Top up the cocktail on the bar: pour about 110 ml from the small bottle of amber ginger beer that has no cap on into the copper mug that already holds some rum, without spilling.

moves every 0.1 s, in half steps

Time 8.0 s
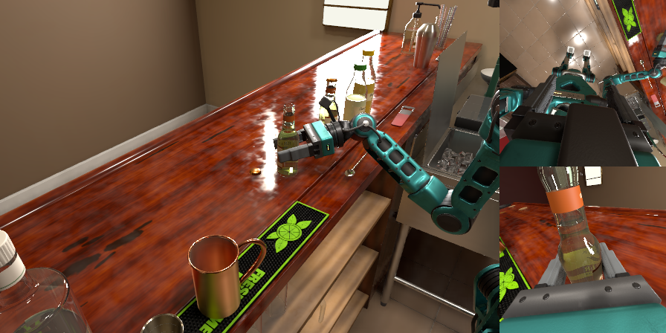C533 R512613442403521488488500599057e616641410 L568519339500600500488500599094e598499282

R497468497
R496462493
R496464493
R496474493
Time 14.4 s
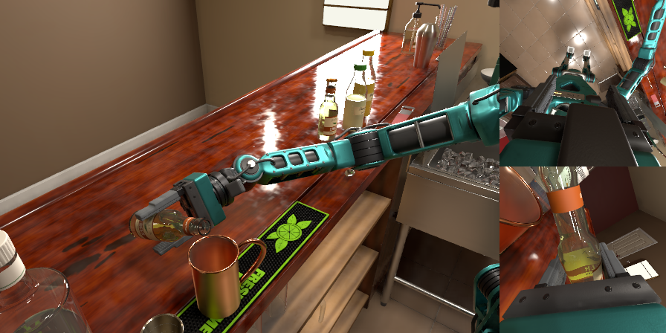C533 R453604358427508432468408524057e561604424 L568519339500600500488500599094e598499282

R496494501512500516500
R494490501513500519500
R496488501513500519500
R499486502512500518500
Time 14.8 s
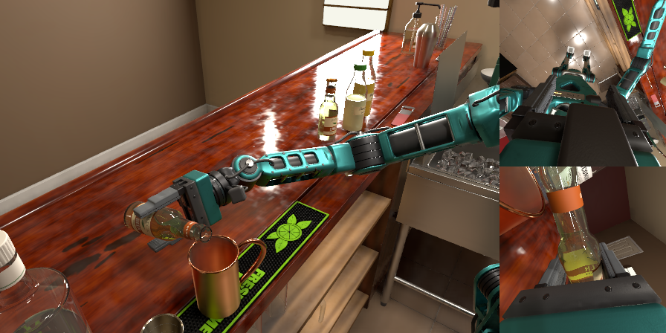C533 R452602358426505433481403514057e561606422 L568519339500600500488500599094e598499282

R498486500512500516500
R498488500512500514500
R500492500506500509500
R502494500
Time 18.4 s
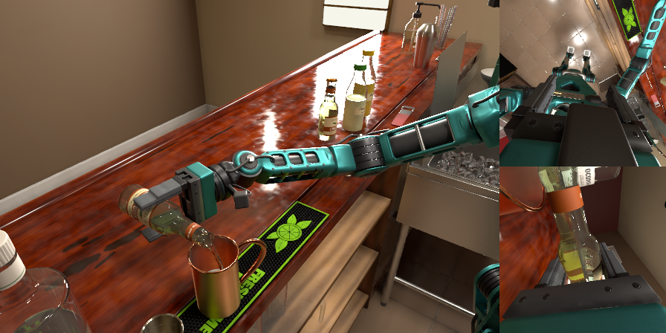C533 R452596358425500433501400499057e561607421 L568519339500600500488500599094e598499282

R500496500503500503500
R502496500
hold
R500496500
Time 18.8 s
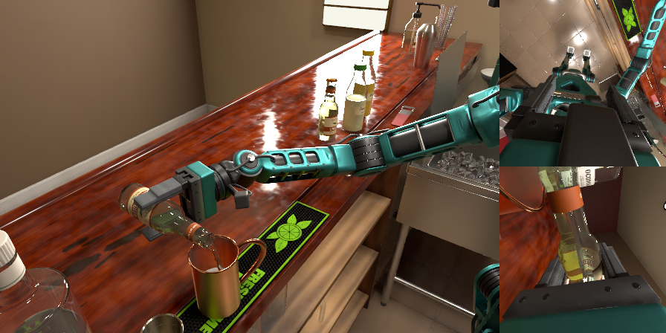C533 R452596358425500433502400498057e561607421 L568519339500600500488500599094e598499282

R498504500497500495500
R498514500491500488500
R500522502485500479500
R502524500479500472500
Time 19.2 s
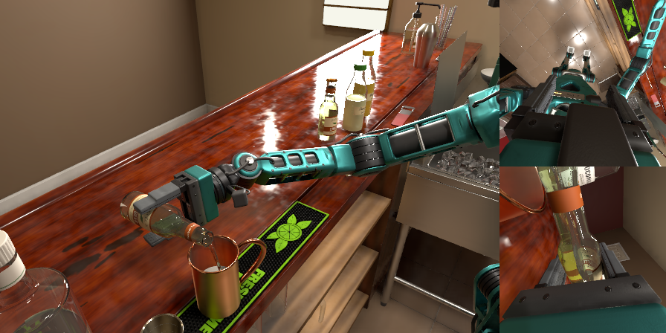C533 R452600358426503433490401507057e561607421 L568519339500600500488500599094e598499282

R502524500478500470500
R503524497478500470500
R507522496479500472500
R509520494479500472500
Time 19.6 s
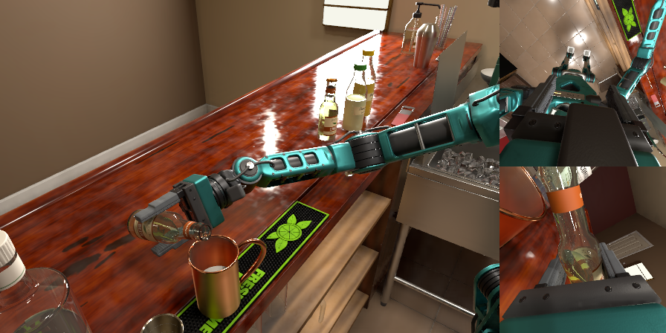C533 R453605358427508432468408523057e561606422 L568519339500600500488500599094e598499282

R510518491478500470500
R512516491481500472500
R511510493485500479500
R507504496491500488500
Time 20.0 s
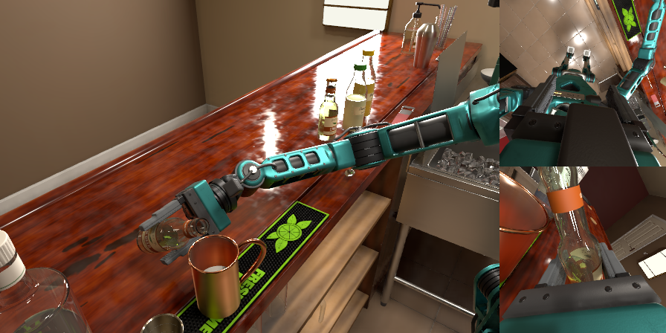C533 R455608356429513431452420535057e561604424 L568519339500600500488500599094e598499282

R503500497497500495500
hold
hold
R500500502
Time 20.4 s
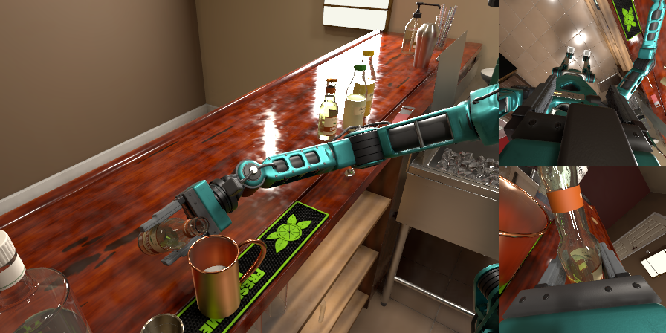C533 R455608356429513431450421536057e561604425 L568519339500600500488500599094e598499282

hold
hold
hold
hold
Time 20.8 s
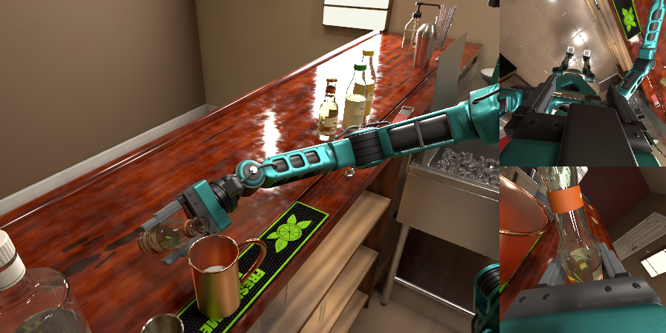C533 R455608356429513431450421536057e561604425 L568519339500600500488500599094e598499282

R492498508495504495500
R482496521492510492500
R480494536491514488500
R483492549488518484500
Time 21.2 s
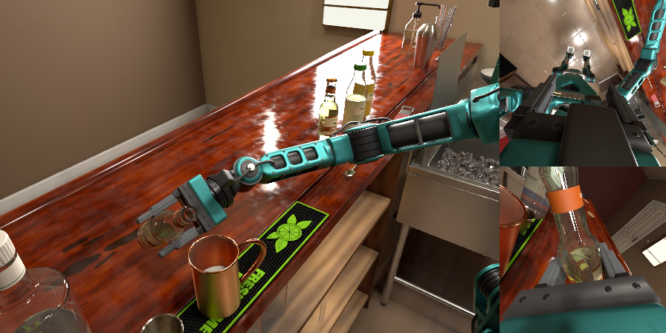C533 R452608362424515436448428545057e561602426 L568519339500600500488500599094e598499282

R494490559484522483500
R505492565484522483500
R514494558487518487500
R517494545487514489500
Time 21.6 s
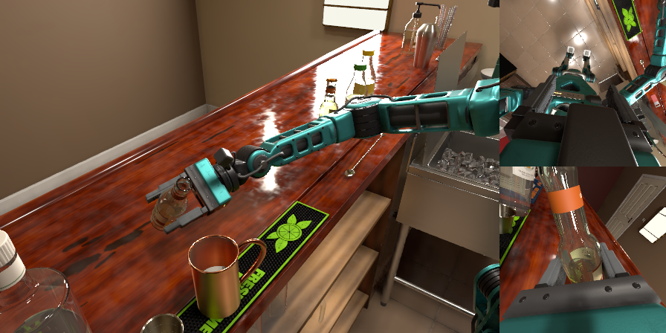C533 R453606375417517446448439560057e563591438 L568519339500600500488500599094e598499282

R520496538487512491500
R520496540490512492500
R530496556487514491500
R545494574481520488500
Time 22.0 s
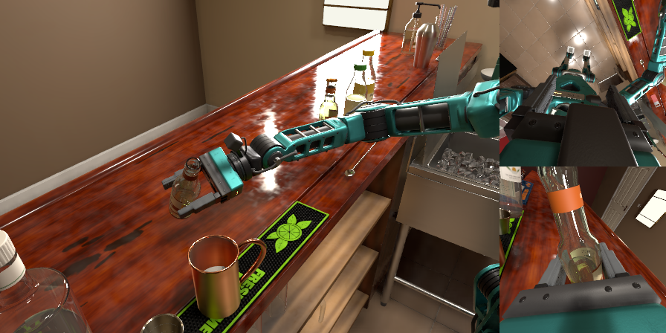C533 R459606386413518453451449571057e571597443 L568519339500600500488500599094e598499282

R558492585479522489500
R563492583481522488500
R565496581481520490500
R566498579479520491500e580498542
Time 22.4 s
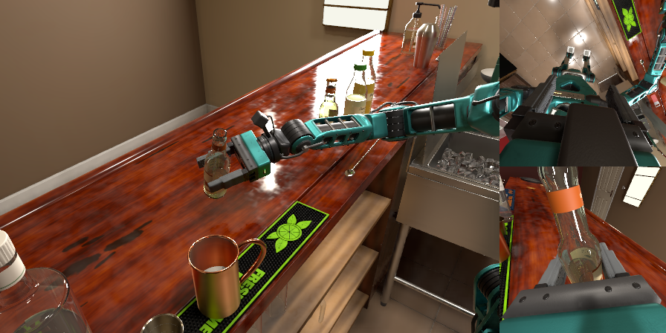C533 R473605405408520465460465585057e588602453 L568519339500600500488500599094e598499282

R570498576480520493500
R572498575480520493500
R571500573480518493500e589510518
R573502573478520493500
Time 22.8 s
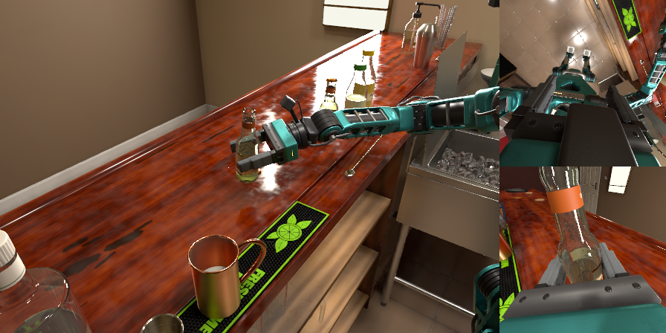C533 R489604421405520476472482594057e608602460 L568519339500600500488500599094e598499282

R575506572478522493500
R575508572478522495500
R572516569481518496500
R569524564485512497500
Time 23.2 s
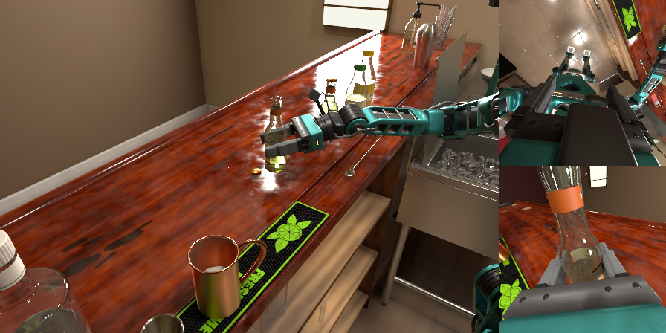C533 R506607437403521486485497599057e628606458 L568519339500600500488500599094e598499282

R553530547492508500500e566486494
R531534527e540488496
R515532513e519496495
R505522505e507502496
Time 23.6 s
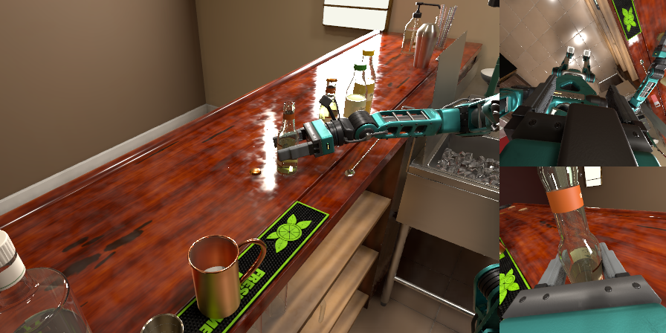C533 R512613442403520488488499599057e639604457 L568519339500600500488500599094e598499282

R502512501
hold
hold
R500500500500500500515
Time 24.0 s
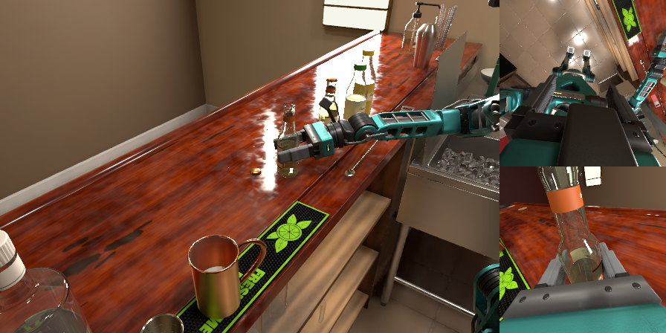C533 R512614442403521488488499599057e639604457 L568519339500600500488500599094e598499282

hold
hold
hold
R500502500500500498522
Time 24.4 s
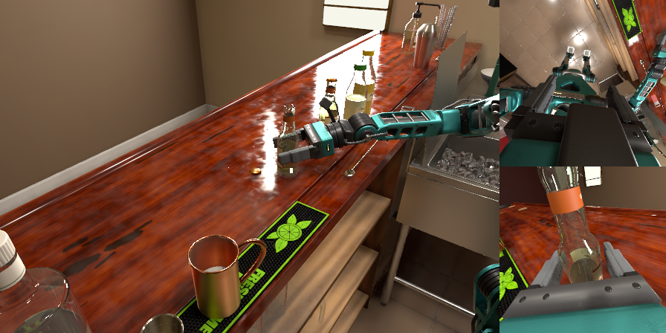C533 R512614442403521488488499599077e639604457 L568519339500600500488500599094e598499282

R510500500
R523496503
R540492505
R557486507
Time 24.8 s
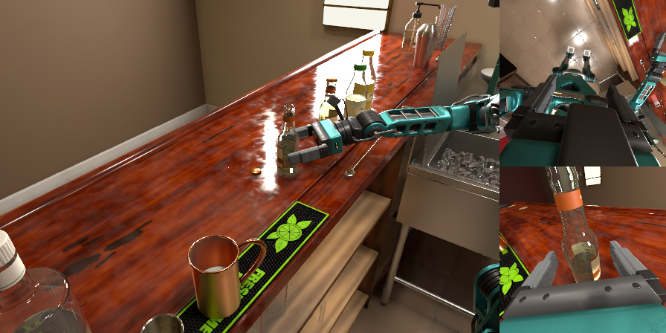C533 R519613443403521488488500599094e644601457 L568519339500600500488500599094e598499282

R568480508
R572472509e574438490
R565466507e568468473
R555466507e558500461
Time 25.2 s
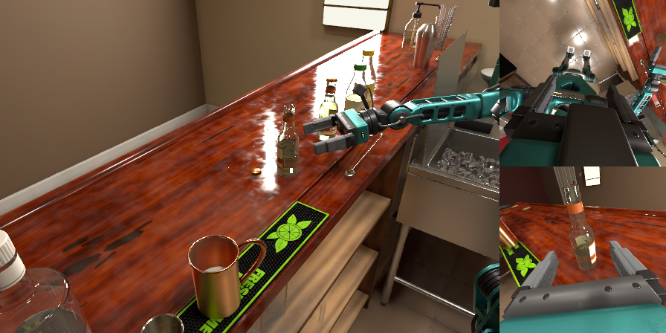C533 R534606445403521489488500599094e659591453 L568519339500600500488500599094e598499282

R545468506e547516458
R533474502e532524461
R521484501e518524473
R509494502
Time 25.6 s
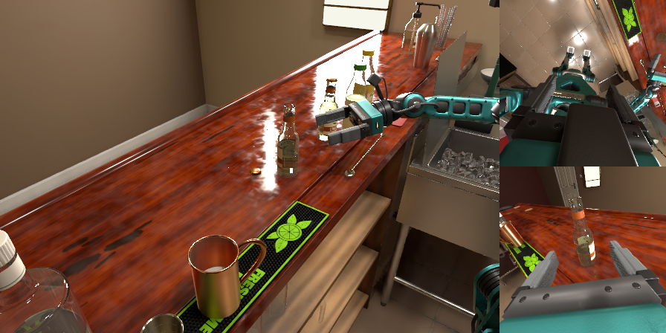C533 R541602445403521488488500599094e667595445 L568519339500600500488500599094e598499282

R502498500
hold
hold
hold
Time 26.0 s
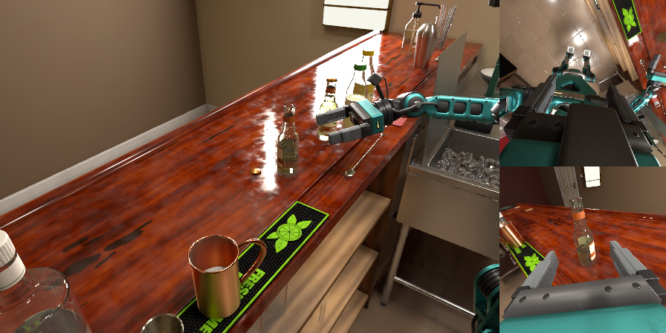C533 R541602445403521488488500599094e667595445 L568519339500600500488500599094e598499282

hold
hold
hold
hold
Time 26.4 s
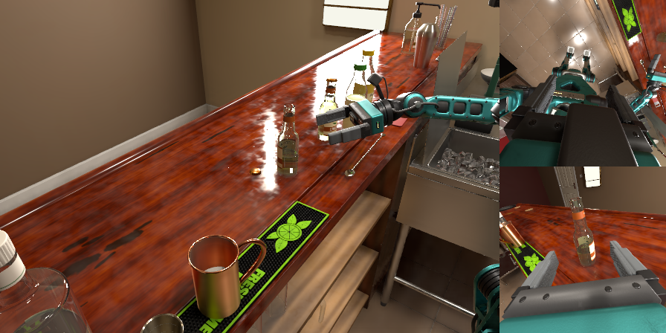C533 R541602445403521488488500599094e667595445 L568519339500600500488500599094e598499282

hold
hold
hold
hold
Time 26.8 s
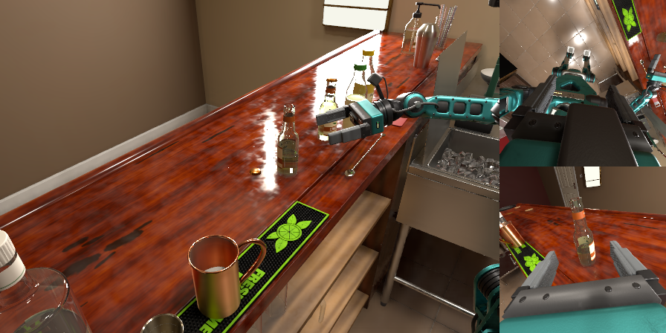C533 R541602445403521488488500599094e667595445 L568519339500600500488500599094e598499282

hold
hold
hold
hold
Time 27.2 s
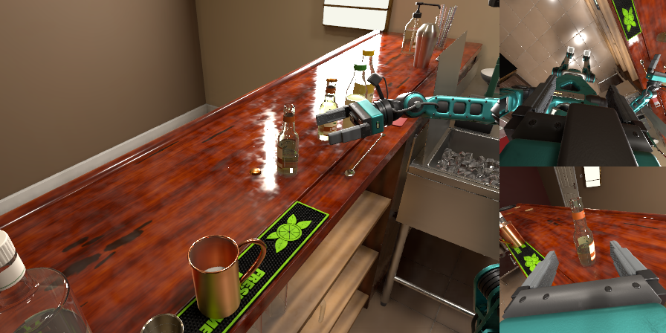C533 R541602445403521488488500599094e667595445 L568519339500600500488500599094e598499282

done
